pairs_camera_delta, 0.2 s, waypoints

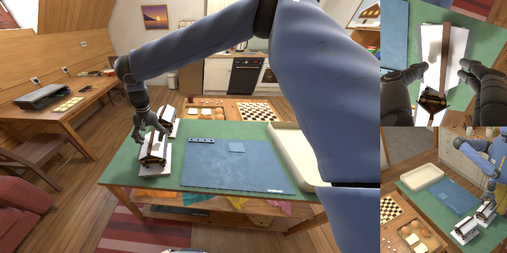R -204 65 660, -1 75 66, -100 5 -8, 69, tips 0 -47 177, 15 45 178, -15 45 178. Base. Camera 1479, -2 -76 -65

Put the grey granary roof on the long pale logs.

position x=+0 y=-5 z=-3 grip=+1 thumb thumb_x=+0 thumb_y=+0 thumb_z=+0 index index_x=+0 index_y=+0 index_z=+0 middle middle_x=+0 middle_y=+1 middle_z=+0 | base forward=+0 left=+0 turn_left=+0.0
